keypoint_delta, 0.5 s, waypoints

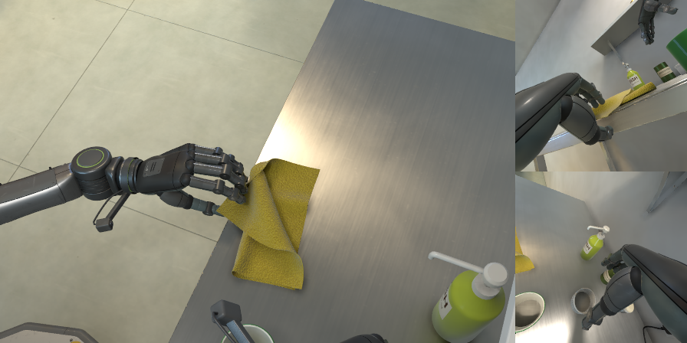R 73 745 136, 0 100 0, 93 0 38, 114, tips 18 -13 147, 25 124 148, 5 125 149, -15 125 145, -33 123 122. L -83 961 481, 85 48 -20, -49 87 0, 52, tips 18 -21 148, 25 -91 149, 5 -92 149, -15 -92 145, -33 -95 130. Camera 965, -3 87 49, 100 3 0

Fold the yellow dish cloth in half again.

R500500500500500500500500499 L508501497502496499498503499t500501500i500500500m500500500l500501500
